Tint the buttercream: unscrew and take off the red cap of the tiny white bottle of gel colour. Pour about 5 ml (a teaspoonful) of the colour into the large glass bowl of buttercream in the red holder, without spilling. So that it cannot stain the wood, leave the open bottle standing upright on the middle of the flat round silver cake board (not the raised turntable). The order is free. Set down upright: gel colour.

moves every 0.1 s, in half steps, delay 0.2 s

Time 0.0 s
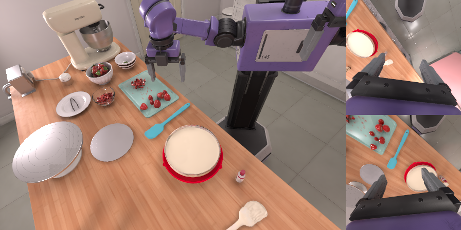C551 R486604373500600500599500485094e478588447 L586573344500600500599500485094e646548396

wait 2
R501500496501498504500
R501498490502492511500
R503498480506486521500
R504498470509482529500
R507498460511476536500
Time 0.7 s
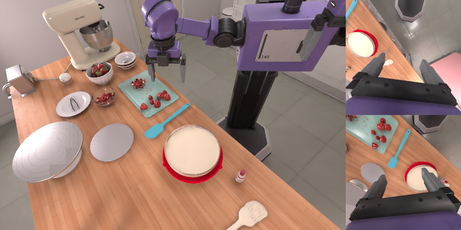C551 R486604372494600501599506489094e479586446 L586573345500600500599500485094e646548396

R512498453513470542500e531436458
R517498444515462548500e540430450
R525500434518456553500e550426441
R534504425521450556500e560428430
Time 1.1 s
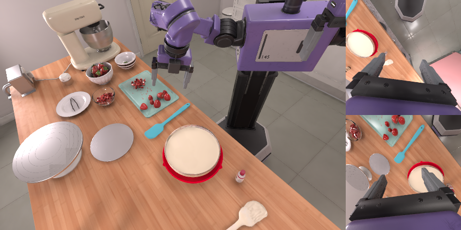C551 R488604363468594506594532509094e485575438 L586573344500600500599500485094e646548396

R546510416525444557500e573432422
R556516409529438558500e586440415
R568526405531434557500e596448412
R581538405534430556500e604458411
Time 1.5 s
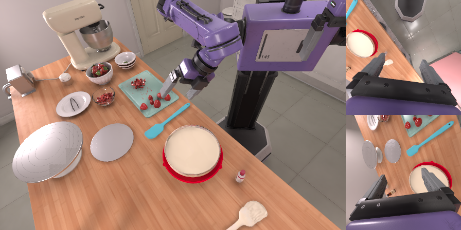C551 R495606349435576503569557544094e498562424 L586573344500600500599500485094e646548396

R593552407536428555500e613470412
R603566415539428552500e618484416
R609578423540428550500e622498421
R613586435541430546500e621508431
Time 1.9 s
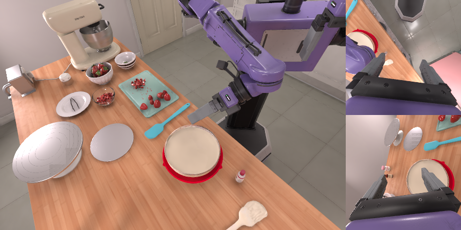C551 R511614332415550484520559579094e518556407 L586573344500600500599500485094e646548396

R613594448541434541500e618518441
R608598461541438535500e610524449
R601598476538444532500e602528461
R591594487535450527500e593530470
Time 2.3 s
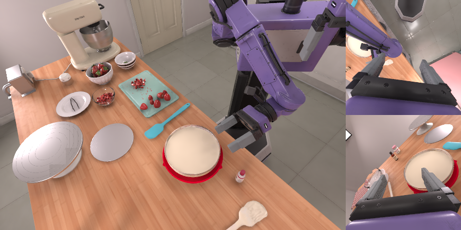C551 R532631321415533459470534589094e540558395 L586573344500600500599500485094e646548395

R580586494532456524500e582530477
R566574499527464520500e567526485
R552560503520472515500e552522490
R538544507516480510500e536518493
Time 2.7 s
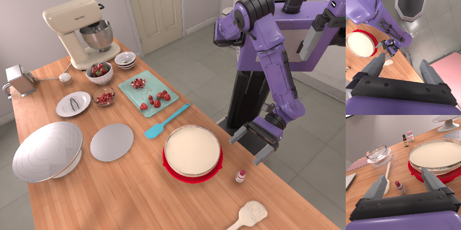C551 R547647319424530442442509581094e556564391 L586573344500600500599500485094e646548395

R522526503509488505500e520508498
R509512503506494502500
R502504501
hold
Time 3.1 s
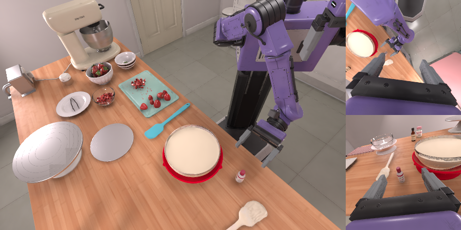C551 R552653320428531437434500575094e562566390 L586573344500600500599500485094e646548395

hold
R498506495500496500495 L497508497500514500500
R494512492500490500481e482508490 L494518494500530500493
R491526484500482500500e466516482 L486536487500558500500
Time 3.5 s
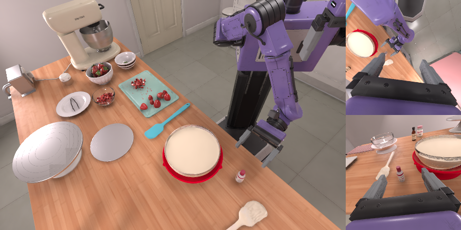C551 R552653320429531437434500575089e561566390 L586573344500600500599500483094e646548395

R487536476498474499488e455522478 L479548480500580500494
R483544471498470499500e458526479 L473560474500598500500
R479546468500470500497 L474564472500604500494
R478540465500478500500 L474566472500608500500
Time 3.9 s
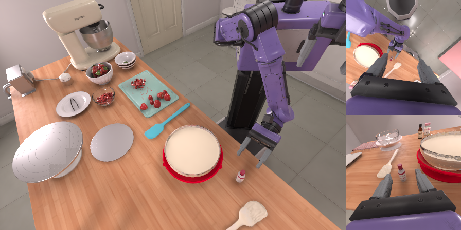C551 R550659316439531427424500565063e554570386 L583582341500600500581500441081e646551391

R479532463500484500500 L475564474500608500494
R477524462 L473564474499608502500
R476522466 L473564474499608502494e492546457
R481516475 L473564474500608500500e489552458
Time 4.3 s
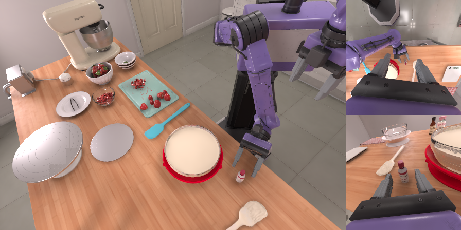C551 R546666309447531421417500556060e550575383 L578594336500600500525500403069e644558383

R488510481500500500460 L473566474500608500495
R495504490500500500460 L473566474500608500500
R499502497500500500464 L473564474499608502494
L473562474499606502500
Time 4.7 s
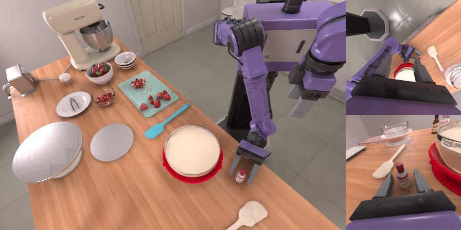C551 R543668305447531421417500556025e548578382 L573606331500600501457501410058e641568376

L474558476499598502500
R500498500 L481546483497578501500
L487532487497554501500
L494516494498528499500
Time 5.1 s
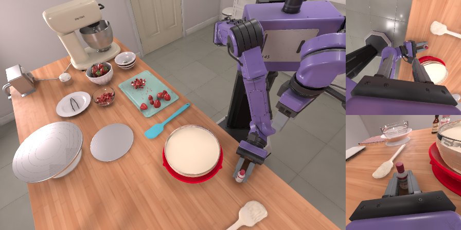C551 R543668305447531421417500556024e548578382 L568617326500600501413500451052e637577373

L496506499500512500503
hold
L500498500500500500496
hold
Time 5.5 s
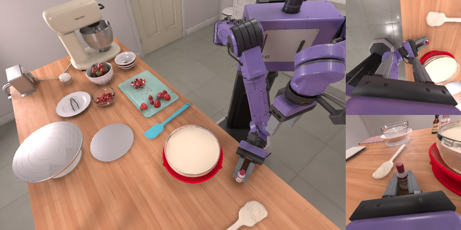C551 R543668305447531421417500556024e548578382 L568619326500600500407500463055e635579373

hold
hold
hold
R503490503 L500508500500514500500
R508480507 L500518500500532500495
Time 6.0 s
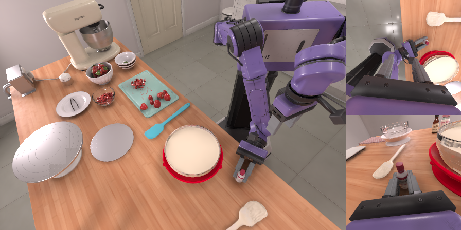C551 R543668305447531421417500556024e548578382 L568619326500600500407500463050e635579373

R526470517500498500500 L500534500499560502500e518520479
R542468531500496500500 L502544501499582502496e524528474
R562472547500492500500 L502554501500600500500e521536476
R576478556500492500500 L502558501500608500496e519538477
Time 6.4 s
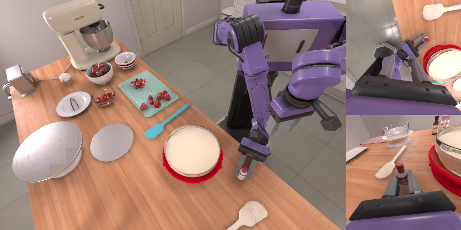C551 R547664308448531420416500554025e550573384 L567624326500600500400500495041e638582370

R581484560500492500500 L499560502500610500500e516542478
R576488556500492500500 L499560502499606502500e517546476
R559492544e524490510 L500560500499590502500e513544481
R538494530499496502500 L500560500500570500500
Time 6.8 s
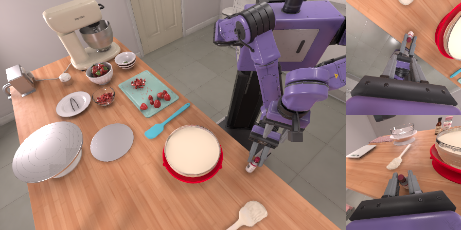C551 R561660318453531417413500550026e557568388 L568635326500600500420500560037e641590366

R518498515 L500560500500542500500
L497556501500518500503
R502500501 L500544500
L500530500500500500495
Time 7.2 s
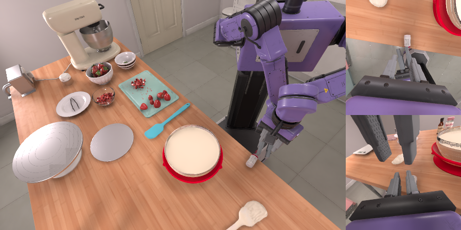C551 R566659322454531417412500548018e559568388 L568646326500600500443500582040e642596364

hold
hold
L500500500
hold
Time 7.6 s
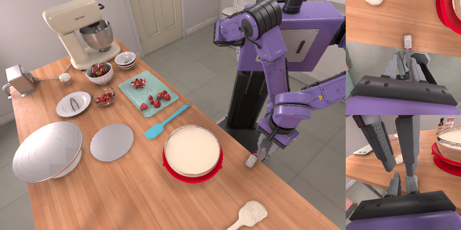C551 R566659322454531417412500548018e559568388 L568650326500600500443500582035e642598363

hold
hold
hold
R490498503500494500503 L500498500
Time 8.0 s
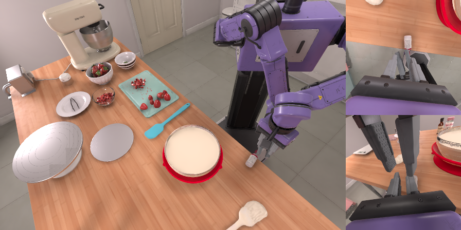C551 R566659322454531417412500548018e559568388 L568650326500600500443500582035e642598363

R480494510500488500511 L500494500
R462490519500476500500 L500490500
R449488527500466500510 L499486502
R438486534500458500500 L499484502
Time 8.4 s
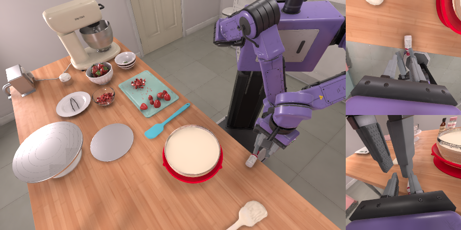C551 R563659324460531413409500542029e556565390 L568649325500600500443500582035e642597363

R434486539500454500508 L497486501499500502500
R434486539501454498500e442462535 L499492502496500505500
R439488536500458500503e442470533 L501500503490498509500
R454490529500466500500e444480527 L502512505483496519500
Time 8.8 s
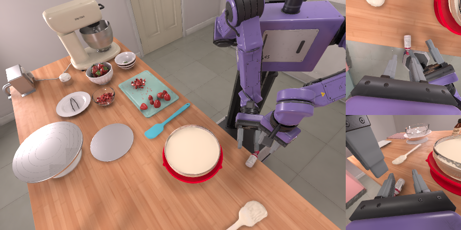C551 R551656330486531406401500515047e544558396 L567647326499600499443500582035e643596363

R472494520500476500500e449490520 L502524507475494530500e588514473
R486496510e466496512 L501530509469494536500e598522474
L503534510468494538500
L502532511467496540500
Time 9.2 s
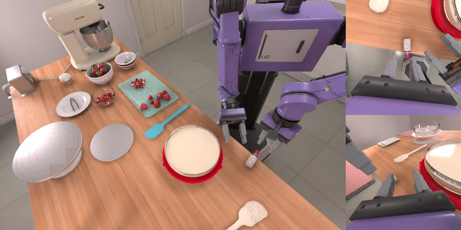C551 R544655334502531405400500498050e535555400 L568650327484597484440503580035e657598359

L502534511467496540500
L502532513466494539500e569538496
L502532513466494539500
L502530513466494539500
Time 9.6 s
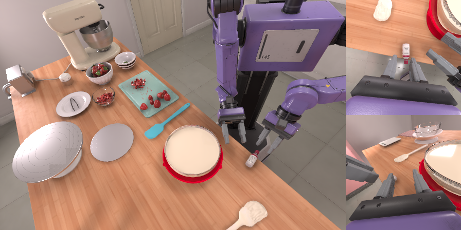C551 R544655334502531405400500498050e535555400 L568656329462585463437505577035e672603357

L502528511466496539500
L504528512466496539500e545578511
L504526512468494538500
L503520510474494531500
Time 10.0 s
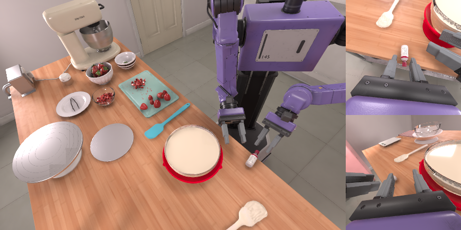C551 R544655334502531405400500498050e535555400 L568662331445563446433505574035e681613358

L502512505480496523500
L501510503484498516500
L497508509487498514500e497508501
L490508516488498515500e465422479
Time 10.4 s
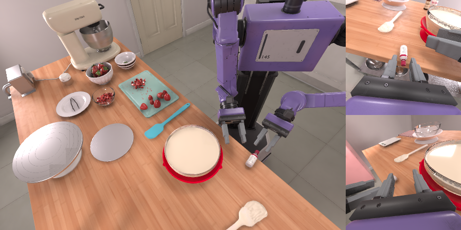C551 R544655334502531405400500498050e535555400 L569665333437546437430504572035e686624361

Re500500500 L500508506489498513500e431348472
L508504494492498506500e421336484
L512504489e432368500
Le430394512
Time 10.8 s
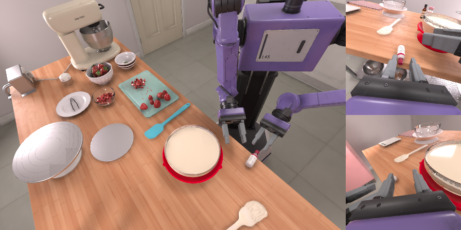C551 R544655334502531405400500498050e535555400 L569666334434536433430503571035e676605357

R502498501 L503500497e425404521
Le420408530
Le415414538
Le410422547
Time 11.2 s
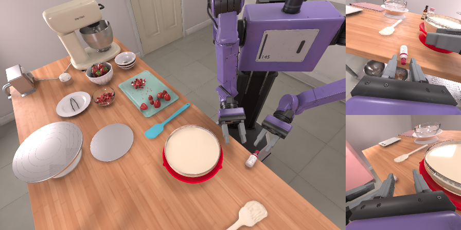C551 R544655334502531405400500498050e535555400 L569666333435536433429503571035e663587360

L502502501497498501500e414440549
L505508504489496513500e435494522
L508518509476494526500e462556489
L507524515471494535500
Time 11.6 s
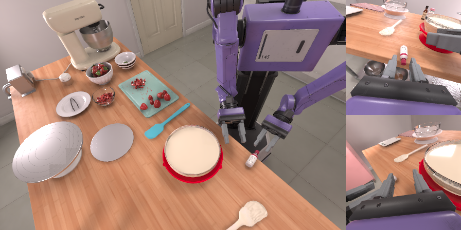C551 R544654335502531405400500498050e535555400 L570667334434533432429503570035e648576368

L509524516469494536500e490610469
L508518513475496530500e492586480
L504512512480498521500e488560492
L502506507
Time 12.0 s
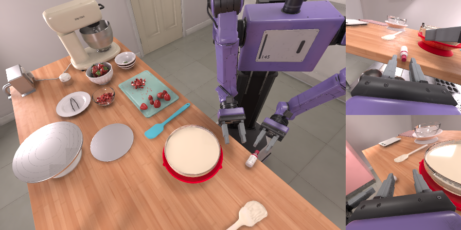C551 R544655334502531405400500498050e535555400 L571671336433506426426500567035e645593363

hold
hold
hold
L497500497500500500497
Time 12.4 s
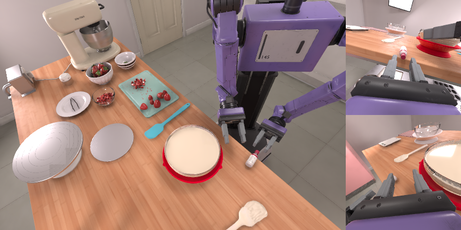C551 R544654334502531405400500498050e535555400 L571672337433500426426500567035e644597363

L491498490500500500493
L481498481
L476498473
L477500475
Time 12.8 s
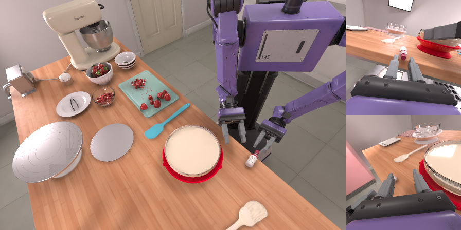C551 R544654334502531405400500498050e535555400 L570671335433500426426500567028e643597363

L483500482
L492500491
L498498495500500500503
L500500500
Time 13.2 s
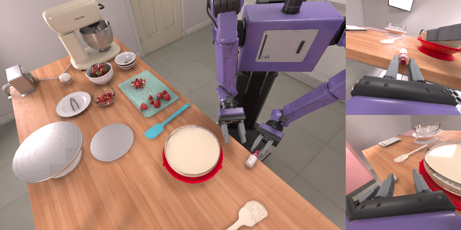C551 R544655334502531405400500498050e535555400 L566671331433500426426500567028e641597364

L500500500500500500486
hold
hold
hold
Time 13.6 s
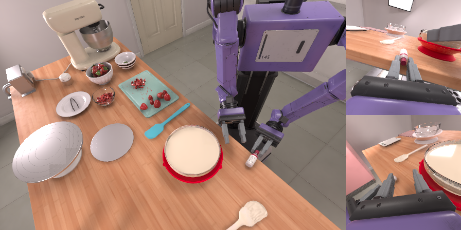C551 R544655334502531405400500498050e535555400 L566671331433500426426500567016e641597364

L501500503500500500484
hold
L500500500
hold
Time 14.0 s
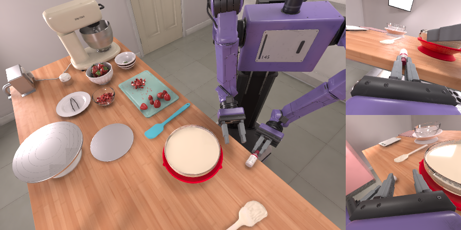C551 R544655334502531405400500498050e535555400 L566671331433500426426500567013e641597364

hold
hold
L502494501
L502490501505498498500
L502482501511496491500
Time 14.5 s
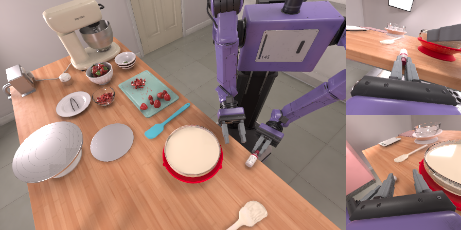C551 R544655334502531405400500498050e535555400 L566671331433500426426500567013e641597364

L504476501520496484500
L505472504529494476500
L508474503538494471500
L506474502541492467500
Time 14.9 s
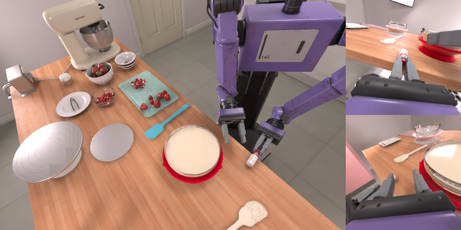C551 R544655334502531405400500498050e535555400 L567668331435511425425499566013e642586367

L506476500541492466500e519406543
L504476499541492466500e522420539
L503478497543494466500e518432540
L502480494543494468500e500440551
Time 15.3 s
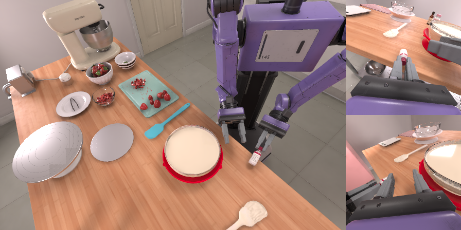C551 R544654335502531405400500498050e535555400 L568664332444542429421499561013e644568374

L499482496540494469500e476446564
L494484498531498477500e465462560
Le474478540
hold
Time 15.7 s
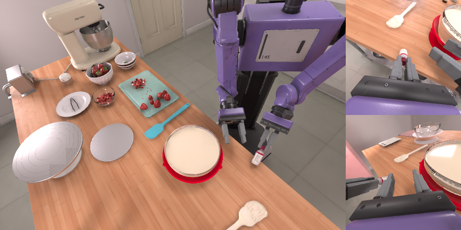C551 R544655334502531405400500498050e535555400 L569660330458569441419500558013e642558385

hold
hold
hold
hold
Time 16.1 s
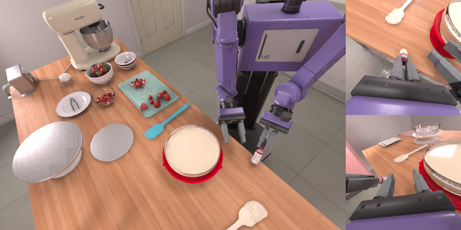C551 R544655334502531405400500498050e535555400 L568659330460573445419500559013e640557387

hold
Le520508477
Le545522450
L500500500e564536429
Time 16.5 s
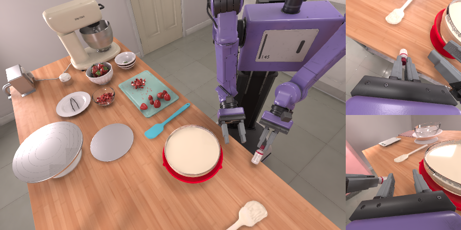C551 R544655335502531405400500498050e535555400 L568659331460573445419500559013e641558386

L500500500e570550425
Le571560429
Le570570433
Le563578439
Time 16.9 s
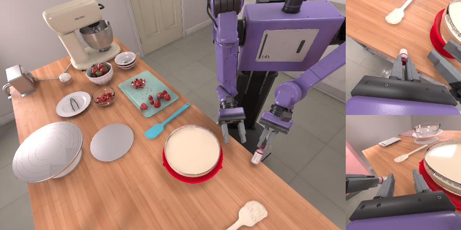C551 R544655334502531405400500498050e535555400 L568659331460573445419500558013e653566373

Le561584445
Le549582456
L501500498503500497500e530554474
L499498497508498494500
